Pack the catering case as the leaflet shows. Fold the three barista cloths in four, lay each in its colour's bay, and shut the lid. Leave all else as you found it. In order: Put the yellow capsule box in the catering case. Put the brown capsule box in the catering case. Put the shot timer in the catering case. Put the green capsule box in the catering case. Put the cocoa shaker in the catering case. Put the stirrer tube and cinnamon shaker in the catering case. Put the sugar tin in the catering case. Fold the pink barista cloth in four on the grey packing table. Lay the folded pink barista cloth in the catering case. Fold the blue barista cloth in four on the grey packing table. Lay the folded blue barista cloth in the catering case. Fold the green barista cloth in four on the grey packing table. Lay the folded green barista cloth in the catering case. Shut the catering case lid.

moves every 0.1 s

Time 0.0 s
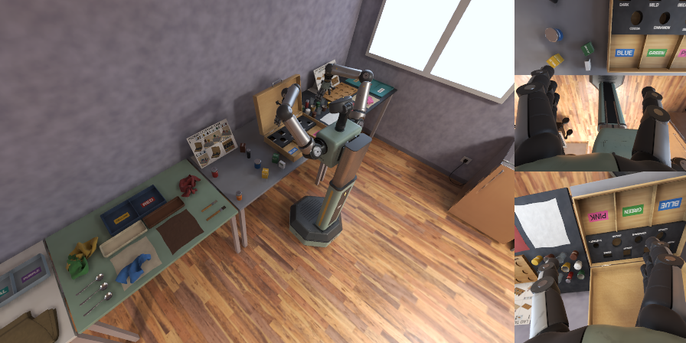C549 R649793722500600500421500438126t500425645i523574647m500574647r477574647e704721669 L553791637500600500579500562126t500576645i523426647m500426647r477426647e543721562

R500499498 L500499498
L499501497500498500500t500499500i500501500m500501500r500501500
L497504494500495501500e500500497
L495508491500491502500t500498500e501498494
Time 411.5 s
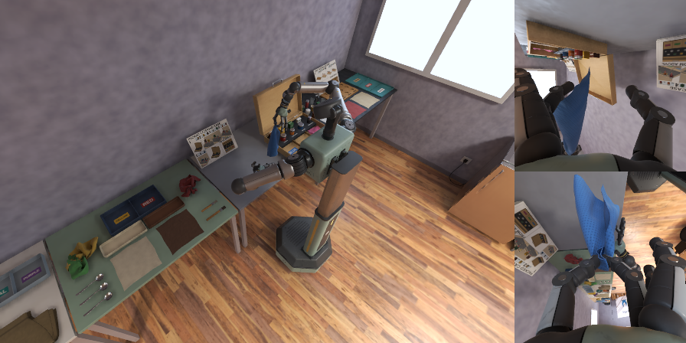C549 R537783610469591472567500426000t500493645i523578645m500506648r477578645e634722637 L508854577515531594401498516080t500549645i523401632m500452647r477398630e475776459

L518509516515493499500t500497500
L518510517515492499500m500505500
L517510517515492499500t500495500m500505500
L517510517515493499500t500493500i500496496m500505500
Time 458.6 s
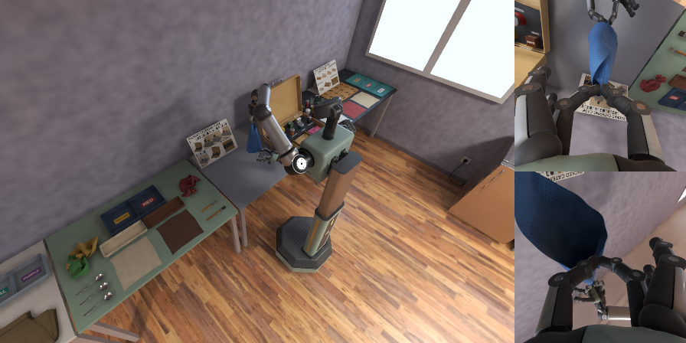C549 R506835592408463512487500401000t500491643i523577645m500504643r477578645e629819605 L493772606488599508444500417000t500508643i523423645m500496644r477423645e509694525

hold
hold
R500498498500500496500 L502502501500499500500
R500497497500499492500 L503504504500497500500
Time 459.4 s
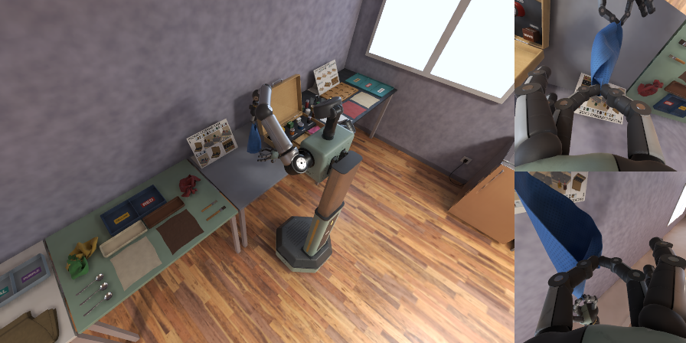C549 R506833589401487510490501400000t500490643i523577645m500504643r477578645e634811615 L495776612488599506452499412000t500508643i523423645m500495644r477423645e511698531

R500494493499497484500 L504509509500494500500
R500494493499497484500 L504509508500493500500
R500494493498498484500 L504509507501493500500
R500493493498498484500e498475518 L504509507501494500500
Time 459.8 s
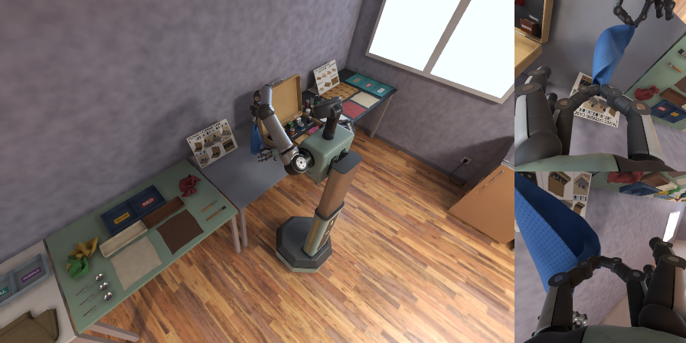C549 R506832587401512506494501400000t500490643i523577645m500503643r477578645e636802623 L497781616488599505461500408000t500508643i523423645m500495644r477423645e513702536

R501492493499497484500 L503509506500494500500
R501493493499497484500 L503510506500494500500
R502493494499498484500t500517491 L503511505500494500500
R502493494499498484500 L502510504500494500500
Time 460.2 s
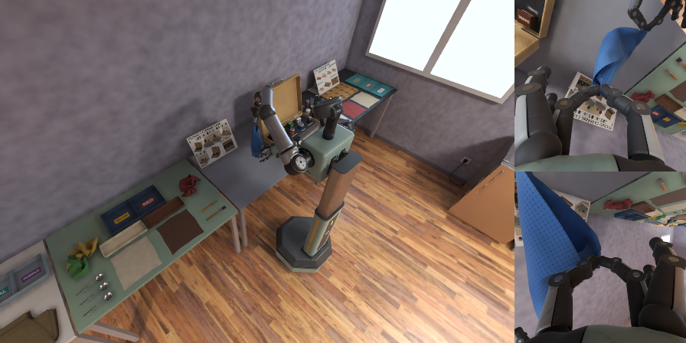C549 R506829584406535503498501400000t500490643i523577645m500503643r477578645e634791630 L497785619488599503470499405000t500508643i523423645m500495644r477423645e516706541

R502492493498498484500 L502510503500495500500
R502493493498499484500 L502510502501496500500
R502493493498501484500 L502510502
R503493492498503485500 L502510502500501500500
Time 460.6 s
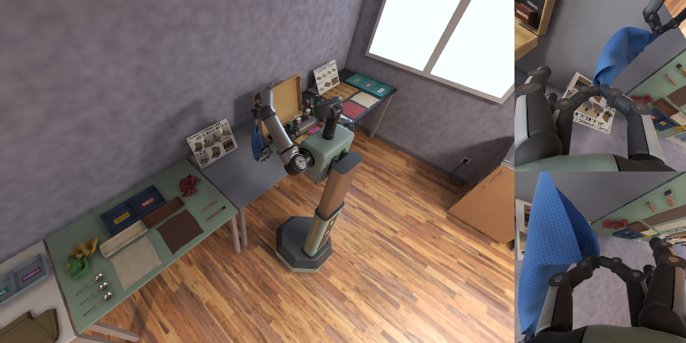C549 R508827582417555502497499400000t500490643i523577645m500503643r477578645e628781634 L498790621488599503474500403000t500508643i523423645m500495644r477423645e516710544

R503492493499503485500 L504511502500502500500
R504493493499503485500 L504512501500502500500
R505492492498504485500 L503512500500502500500
R505493492498504485500 L502512500501502500500
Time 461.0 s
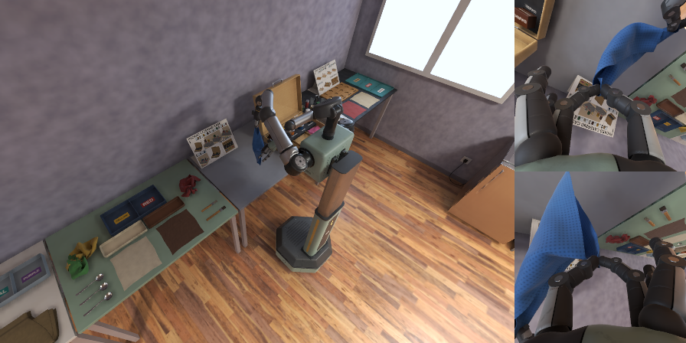C549 R510824580429571504492498400000t500490643i523577645m500503643r477578645e614773633 L500796623488599503471499404000t500508643i523423645m500495644r477423645e517713545

R505492491498504484500e460472490 L502512500
R505492490498504484500e462464489 L502512500500502500500e503507505
R505492490498504484500e466461488 L503512500500502500500
R506493490498504485500e471462487 L503511500500502500500
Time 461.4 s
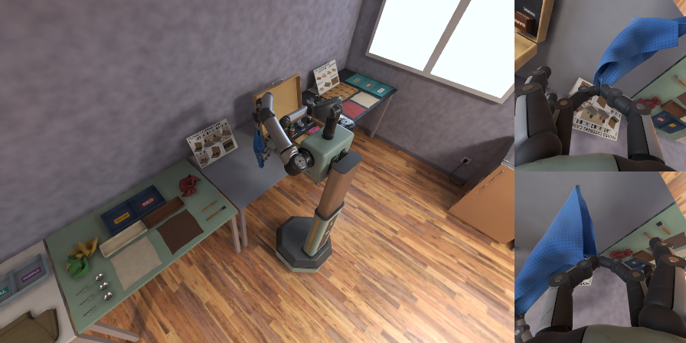C549 R512821577447585506485498401000t500490643i523577645m500503643r477578645e599759628 L500801624488599503468499405000t500508643i523423645m500495644r477423645e516715546

R507494490498504485500e475464486 L502511500500502500500e502507504
R507495491498504485500e477467485 L501511500501502500500e500510504
R507496491498504486500e480471484 L501509499501502500500e499510504
R507498491498505488500e483475485 L501509499500503500500e499508504
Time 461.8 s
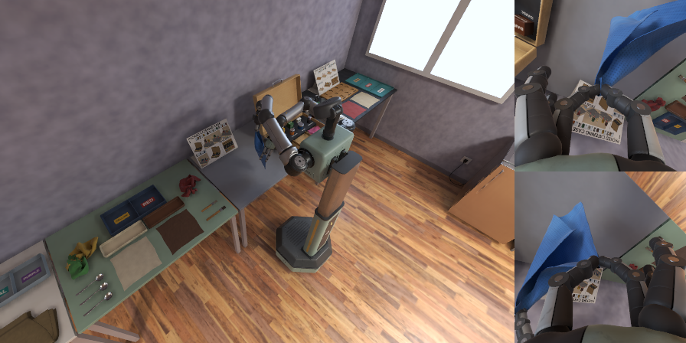C549 R516819573466594507479499402000t500490643i523577645m500504643r477578645e589744621 L500806624488599504465500406000t500508643i523423645m500495644r477423645e515718547

R508498491498508492500e488478487 L501508498500505500500e499505502
R509499491498510495500e492480490 L502507496500507499500
R511499492498511496500m500477486e495482492 L502507494500508499500
R512497493499511497500e496482492 L502507493500509500500
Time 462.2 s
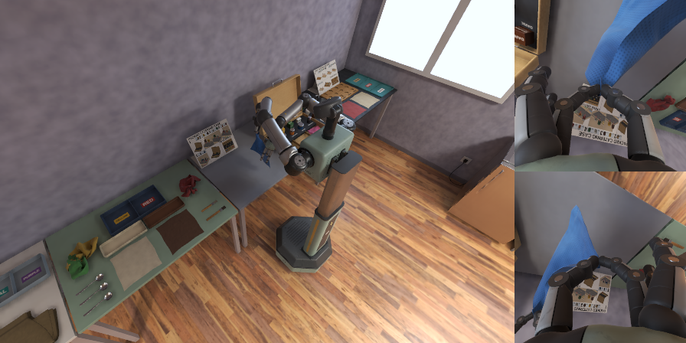C549 R520819570475596508464499407000t500491643i523577645m500504644r477578645e585735616 L501810623490599505455500411000t500508643i523423645m500495644r477423645e513718546

R513499492499511497500e497484493 L501509491499509500500
R513499492498511497500e498484493 L500507491500508499500
R514499493498511497500e499483493 L501508489500508499500
R515499493498512497500e500484494 L501508487500508500500
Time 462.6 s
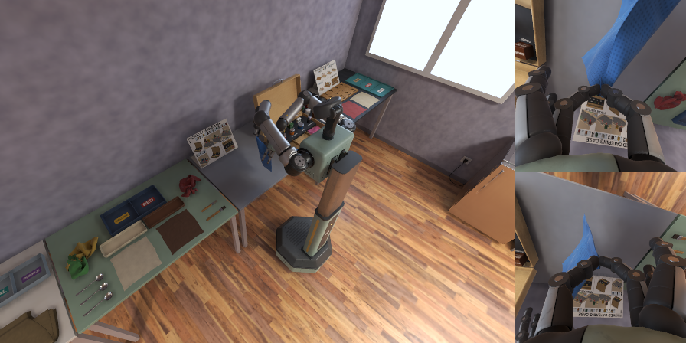C549 R526819567481598510448499414000t500491643i523577645m500504644r477578645e584727613 L501814619491599505444500417000t500508643i523423645m500495644r477423645e509718543

R516500493498512497500e500484494 L501507487500508500500
R517500493498511497500e501485494 L501507486499508499500
R518499494499511497500e502484494 L501507485499509499500
R518498495499511497500e503485495 L501507484500508499500
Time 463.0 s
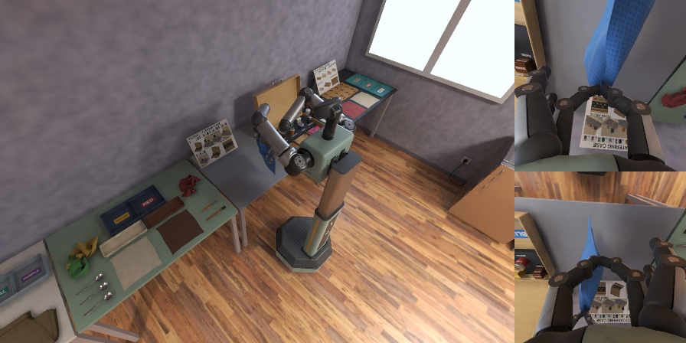C549 R533819565487599511434500425000t500491643i523577645m500504644r477578645e584720610 L501818613493600506434499425000t500508643i523423645m500495644r477423645e504717539

R517498495498510498500e503488497 L501505485500507500500
R515499495498508498500e502492499 L501503488500506500500
R512500496499506498500e501497499 L501502491500505499500
R509500497500504499500 L502502494
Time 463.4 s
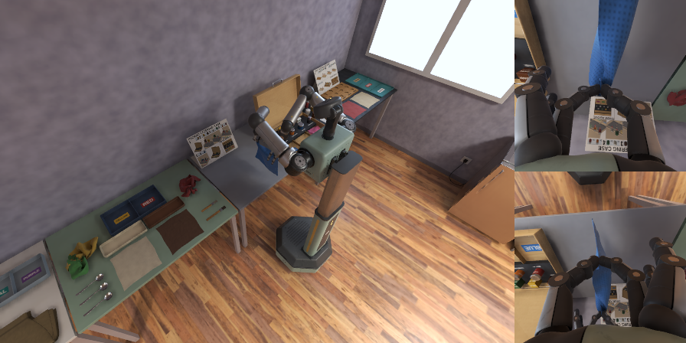C549 R539819563491599510426500433000t500491643i523577645m500504644r477578645e585715608 L501820608494600506428500431000t500508643i523423645m500495644r477423645e500716535

L501500497499501500500
hold
hold
hold
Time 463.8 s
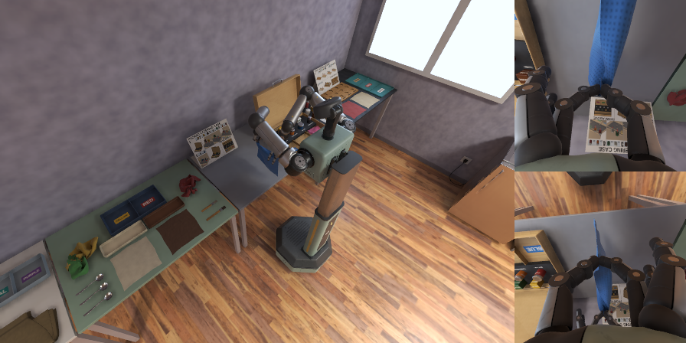C549 R539819563491599510426500433000t500491643i523577645m500504644r477578645e585715608 L501819608494600506428500431000t500508643i523423645m500495644r477423645e500716534

hold
R501500499
L502499499
R502501500
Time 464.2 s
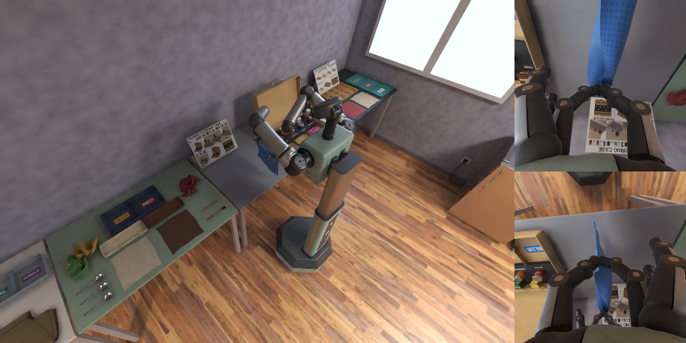C549 R539819563491599510426500433000t500491643i523577645m500504644r477578645e585716608 L501819608494600506428500431000t500508643i523423645m500495644r477423645e500716534

hold
hold
R501499499
hold
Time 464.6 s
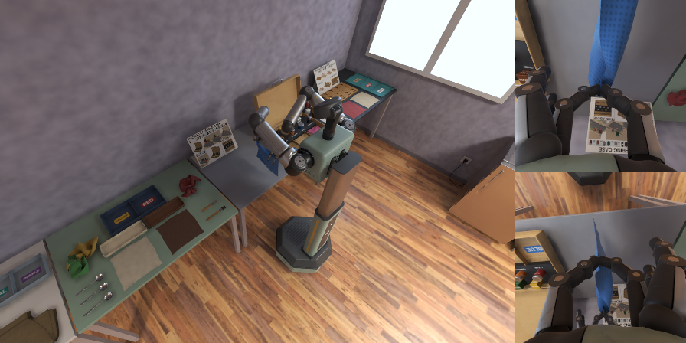C549 R539819563491599510426500433000t500491643i523577645m500504644r477578645e585716608 L501819608494600506428500431000t500508643i523423645m500495644r477423645e500716535

hold
hold
hold
hold
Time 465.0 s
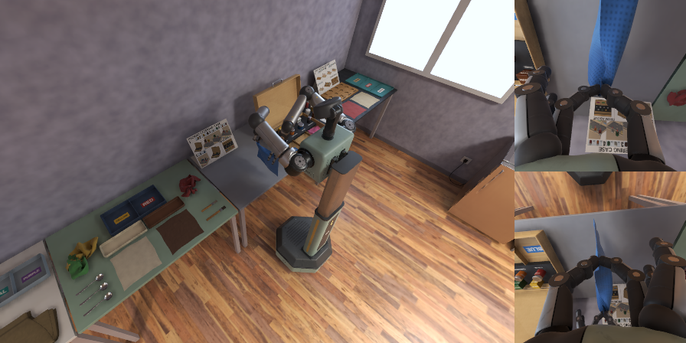C549 R539819563491599510426500433000t500491643i523577645m500504644r477578645e585716608 L501819608494600506428500431000t500508643i523423645m500495644r477423645e500716534

hold
hold
hold
hold
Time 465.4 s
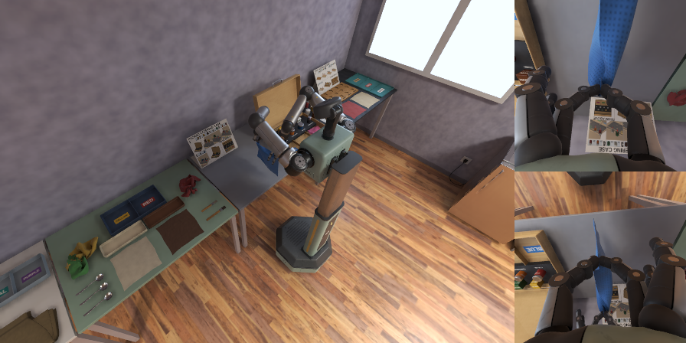C549 R539819563491599510426500433000t500491643i523577645m500504644r477578645e585716608 L501819608494600506428500431000t500508643i523423645m500495644r477423645e500716535

hold
hold
Rt500516492
hold
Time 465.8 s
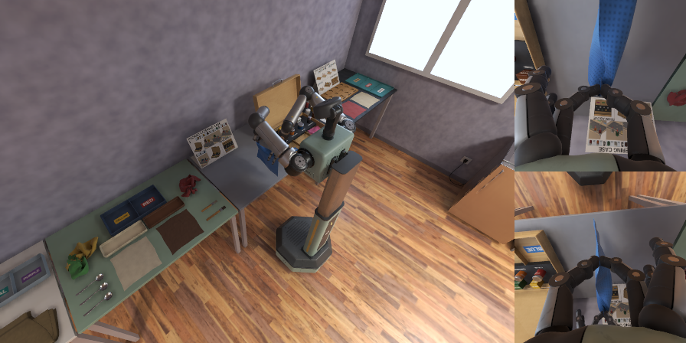C549 R539819563491599510426500433000t500492643i523577645m500504644r477578645e585716608 L501819608494600506428500431000t500508643i523423645m500495644r477423645e500716535

hold
hold
Rm500476486
hold
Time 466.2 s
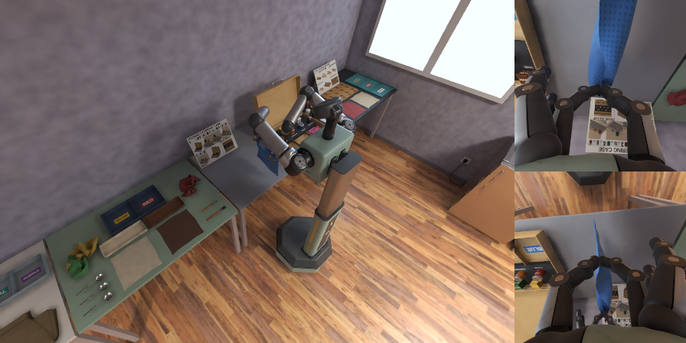C549 R539819563491599510426500433000t500492643i523577645m500504644r477578645e585716608 L501819608494600506428500431000t500508643i523423645m500495644r477423645e500716535

hold
Rm500476485
R504500500t500517491 L503501500
R510502502 L508505502
R516505504 L514510506
R521509504 L518514509
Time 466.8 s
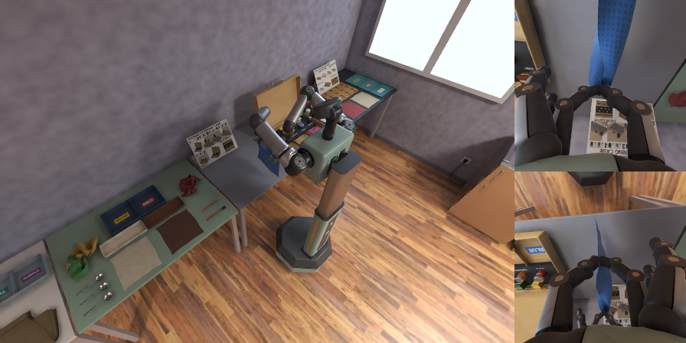C549 R543821564491599511426500433000t500492643i523577645m500504644r477578645e586716610 L504822609494600506428500431000t500508643i523423645m500495644r477423645e501718537

R522512504 L519517511
R520513504 L517518509
R516513502 L513518505501500500500
R510514499499500500500 L507518501
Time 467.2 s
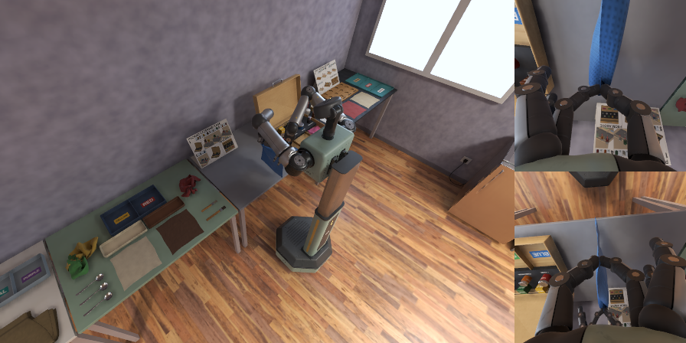C549 R551826567491599510426500433000t500492643i523577645m500504644r477578645e588720614 L511830614494600506428500431000t500508643i523423645m500495644r477423645e505724542

R504515495498500501500 L502518498
R500517494498500502500m500475485 L499517496
R498518494498500503500e498514504 L498517494
R497518494497500504500e499514504 L496518494
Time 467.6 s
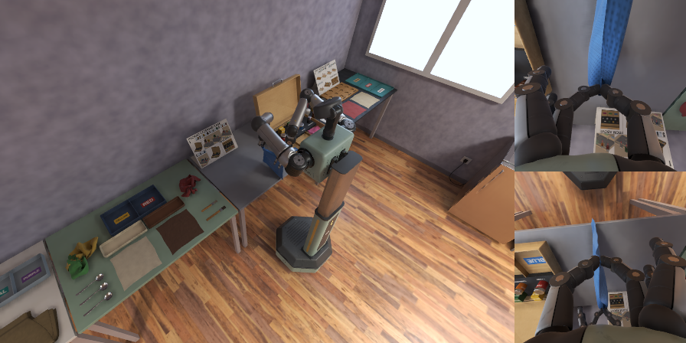C549 R551834565488599507426496433000t500492643i523577645m500504645r477578645e587726616 L511838612494600506428500431000t500508643i523423645m500495644r477423645e504729543

R496518493497500504500m500475484 L495518493e492518499
R496517492497500503500 L494516492e491518498
R496517491497500503500 L494515492
R494516491498500503500 L494515491
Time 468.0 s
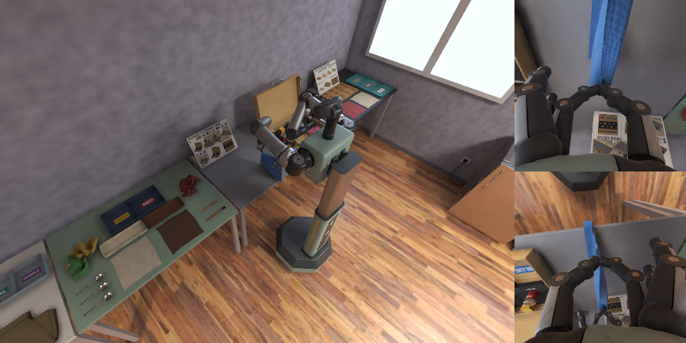C549 R549842562483599503426489434000t500492643i523577645m500504645r477578645e586733617 L508846610494600506428500431000t500508643i523423645m500495644r477423645e500735542

R493515491498500503500 L494515491
R493514490498500503500 L493514491e493516497
R492513490498500502500 L492514491e492519496
R491513489498500502500 L491514491500500500500
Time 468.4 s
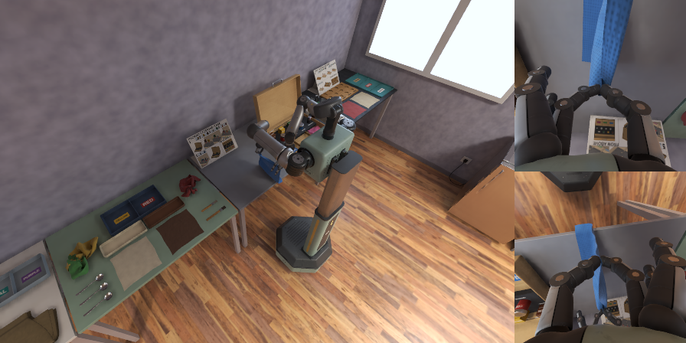C549 R545849558480598500426485434000t500492643i523577645m500504645r477578645e583739616 L505853606494600506428500431000t500508643i523423645m500495644r477423645e496740539

R490513489498500503500 L490514490
R491513488498500503500 L490514490499501499500
R491513488498500502500 L491513490
R491513488498500502500 L490512489500500500500
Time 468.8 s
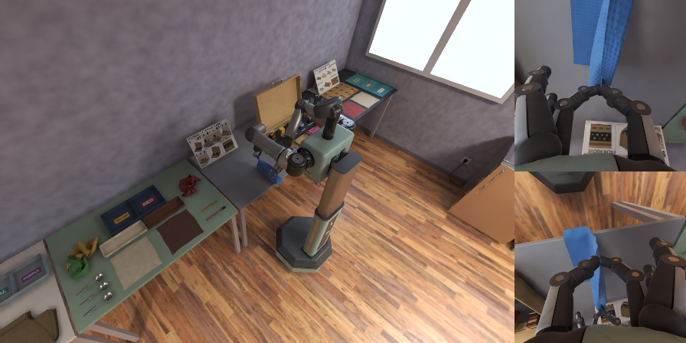C549 R540855553477597497427481435000t500492643i523577645m500504645r477578645e581746614 L501859602495600505427500431000t500508643i523423645m500495644r477423645e493744537

R490513488498500503500 L489511488
R489513488498499503500 L488511488500500500500
R488512488498500503500 L486511488e492511492
R487511487498500502500e493511492 L487511487e491515490
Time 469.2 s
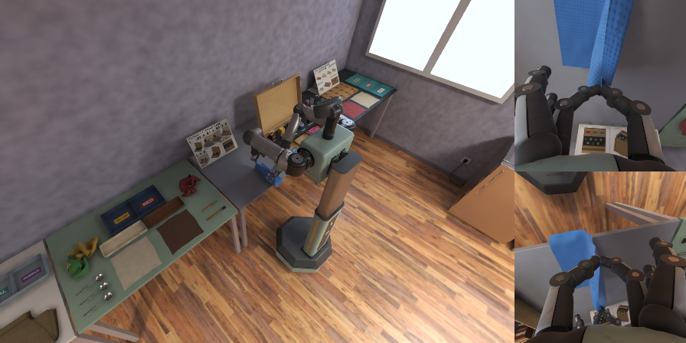C549 R535861548473596494428476435000t500492643i523577645m500504645r477578645e578753611 L495865597495600505428500431000t500508643i523423645m500495644r477423645e490748533

R486511485498500502500e492511490 L487511486
R485510485498500503500e493511491 L485510487500500500500
R485508486498500503500 L486510487
R487506489498500502500 L487507490
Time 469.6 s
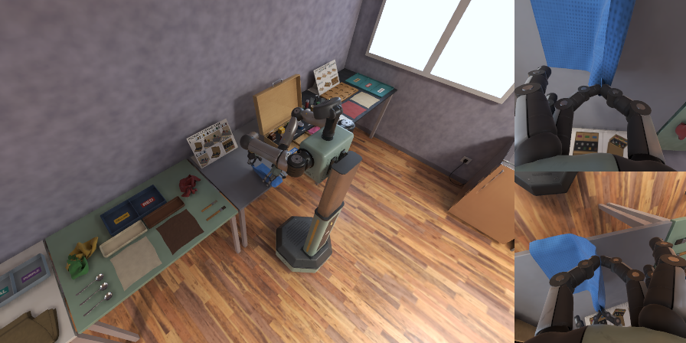C549 R528866542470595492428472436000t500492643i523577645m500504644r477578645e575757606 L488870591495600504428500431000t500508643i523423645m500495644r477423645e486752528

R490505490498500502500 L490505492
R493504494 L492503494499500500500e498509495
R497502496 L496501496e498510496
L499500498500500500500e500504499
